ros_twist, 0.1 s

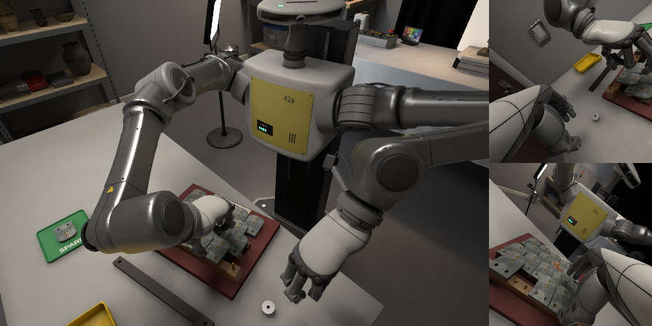R 549 119 95, -8 -1 -100, -99 -12 8, 63, tips 12 11 134, 26 90 135, 7 91 136, -11 43 71. L 527 330 127, 0 0 -100, -97 23 0, 35, tips 14 -25 134, 25 -76 135, 7 -77 135, -11 -43 71. Base. Camera 771 408 589, -58 -50 -64, -63 78 -4

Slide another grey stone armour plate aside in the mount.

right_twist: {linear: {x: 0.004, y: 0.014, z: -0.051}, angular: {x: 0.00, y: 0.00, z: 0.00}}
right_gripper: {position: 0.064}
right_thumb: {thumb_x: 0.000, thumb_y: 0.000, thumb_z: 0.000}
right_index: {index_x: 0.000, index_y: 0.000, index_z: 0.000}
right_middle: {middle_x: 0.000, middle_y: 0.000, middle_z: 0.000}
right_ring: {ring_x: 0.000, ring_y: 0.000, ring_z: 0.000}
left_twist: {linear: {x: 0.002, y: -0.003, z: 0.000}, angular: {x: 0.00, y: 0.00, z: 0.00}}
left_gripper: {position: 0.036}
left_thumb: {thumb_x: 0.000, thumb_y: 0.000, thumb_z: 0.000}
left_index: {index_x: 0.000, index_y: 0.000, index_z: 0.000}
left_middle: {middle_x: 0.000, middle_y: 0.000, middle_z: 0.000}
left_ring: {ring_x: 0.000, ring_y: 0.000, ring_z: 0.000}
cmd_vel: {linear: {x: 0.000, y: 0.000}, angular: {z: 0.00}}
